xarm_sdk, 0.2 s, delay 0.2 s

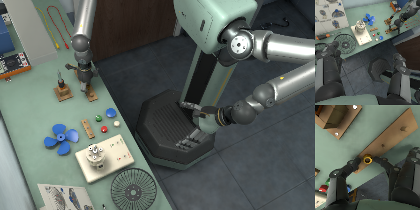R 547 -173 829, -1 0 -100, -70 -71 0, 30, tips 0 -25 145, 23 99 132, 0 22 146, -23 100 132. L 431 359 1201, 47 -49 -73, -57 -80 18, 126, tips 0 76 145, 23 -74 147, 0 -74 147, -23 -74 147. Base. Camera 908 705 2250, -36 -37 -86, -83 55 11
right.set_servo_cartesian([547.3, -172.7, 828.8, 179.8, 0.5, -44.5])
right.set_gripper_position(199)
right.move_thumb(0.0, -25.3, 144.6)
right.move_index(23.0, 99.1, 132.3)
right.move_middle(0.0, 21.9, 146.4)
right.move_ring(-23.0, 99.9, 131.6)
left.set_servo_cartesian([430.8, 359.5, 1200.5, 166.3, -41.2, -26.2])
left.set_gripper_position(850)
left.move_thumb(0.0, 75.8, 144.9)
left.move_index(23.0, -74.1, 146.5)
left.move_middle(0.0, -74.1, 146.5)
left.move_ring(-23.0, -74.1, 146.5)
base.move(0.0, 0.0, 0.0)

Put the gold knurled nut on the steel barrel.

right.set_servo_cartesian([546.7, -172.9, 824.7, 179.9, 0.5, -44.5])
right.set_gripper_position(209)
right.move_thumb(0.0, -25.4, 145.6)
right.move_index(23.0, 102.5, 129.1)
right.move_middle(0.0, 23.8, 146.1)
right.move_ring(-23.0, 103.9, 127.6)
left.set_servo_cartesian([430.8, 359.5, 1200.5, 166.4, -41.2, -26.3])
base.move(0.0, -0.1, 0.0)
